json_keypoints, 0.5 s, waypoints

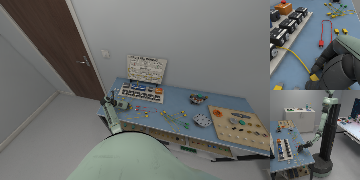R 626 21 19, 48 -18 -86, -42 -91 -5, 11, tips 19 35 149, 21 78 150, 8 52 89, -14 48 80. Base. Head -8 50. Camera 105 -10 854, 64 -9 -76, -13 -99 0
{"arm": {"points": [568.8, 42.3, 122.5, 632.8, 35.1, 20.0, 619.6, 6.8, 18.5], "thumb": [19.4, 34.7, 148.6], "index": [20.8, 77.8, 150.2], "middle": [7.9, 52.5, 89.3], "ring": [-13.6, 48.4, 79.7]}, "base": [0.0, 0.0, 0.000], "head": [-0.133, 0.869]}

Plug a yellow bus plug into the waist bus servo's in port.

{"arm": {"points": [569.3, 42.4, 119.8, 630.8, 30.8, 17.0, 622.4, 12.7, 15.9], "thumb": [19.5, 42.1, 148.7], "index": [22.0, 68.3, 150.6], "middle": [8.1, 52.2, 88.9], "ring": [-13.6, 49.1, 79.1]}, "head": [-0.131, 0.869]}
